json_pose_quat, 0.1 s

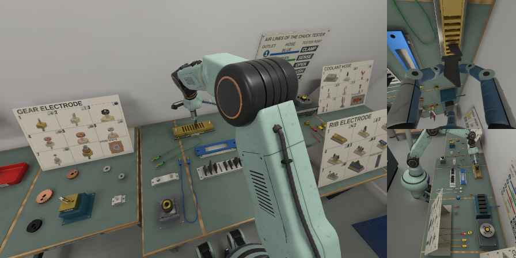R 599 -20 155, 19 -29 -94, 80 -50 32, 91, tips 0 -24 147, 21 12 147, -98 57 127. Base. Camera 52 185 650, 66 -22 -72, -32 -95 0
{"arm": {"position": [0.599, -0.020, 0.155], "rotation": [0.176, 0.866, 0.467, 0.013], "gripper": 0.091, "thumb": [0.000, -0.024, 0.147], "index": [0.021, 0.012, 0.147], "middle": [-0.098, 0.057, 0.127]}, "base": [0.000, 0.000, 0.000]}

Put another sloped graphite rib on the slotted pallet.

{"arm": {"position": [0.620, -0.016, 0.141], "rotation": [0.170, 0.868, 0.466, 0.001], "gripper": 0.076, "thumb": [0.000, -0.020, 0.146], "index": [0.018, 0.007, 0.145]}}
